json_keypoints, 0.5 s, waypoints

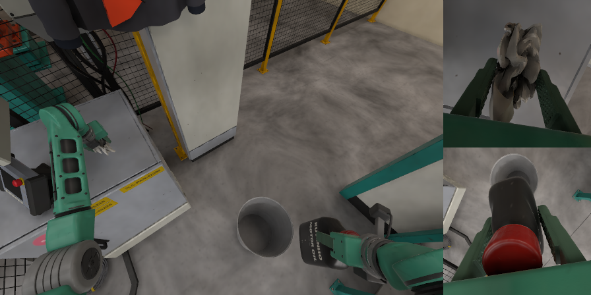R 400 -224 1049, 25 6 -97, 23 -97 0, 57. L 423 634 949, 16 31 -94, 90 -43 1, 55. Base. Head 23 58. Camera 263 26 1538, 49 20 -85, 38 -92 0
{"right": {"points": [369.4, -231.4, 1164.4, 391.0, -186.6, 1048.5, 408.9, -262.0, 1048.6]}, "left": {"points": [404.4, 596.5, 1062.0, 457.0, 617.4, 949.7, 389.3, 650.0, 949.2]}, "base": [0.0, 0.0, 0.000], "head": [0.393, 1.012]}

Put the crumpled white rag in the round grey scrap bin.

{"right": {"points": [369.6, -231.4, 1166.4, 392.5, -191.4, 1050.6, 408.1, -257.1, 1050.7]}, "left": {"points": [437.4, 425.9, 1073.4, 491.8, 428.6, 961.1, 442.9, 477.4, 959.8]}, "base": [0.0, 0.1, 0.000]}
